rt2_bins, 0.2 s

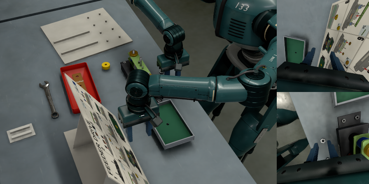R 303 -51 46, -1 0 -100, 100 -8 -1, 30. L 578 222 158, 0 -1 -100, 100 -8 0, 50. Base. Camera 933 973 1128, -31 -65 -69, -90 44 -2

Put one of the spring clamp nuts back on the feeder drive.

0 128 128 121 128 128 128 186 128 128 128 128 128 128 140 128 128 128
